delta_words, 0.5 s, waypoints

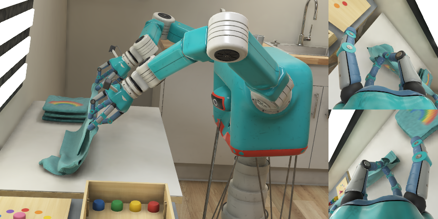R -203 403 1679, -74 67 -5, 66 75 5, 0, tips 0 -8 121, 75 0 121, 0 5 119, -75 0 122. L -167 410 1275, -73 68 -6, -68 -73 -6, 0, tips 0 7 121, 75 0 122, 0 -4 119, -75 0 122. Base. Camera 1343, 2 28 96, 100 -8 0

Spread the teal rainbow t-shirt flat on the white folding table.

R right 45 down 23 away 3 tipright 3t500523482i500500500m500471473r500500500 L right 46 down 21 away 5 tipright 4t500477481i501500500m500529472 B500500500
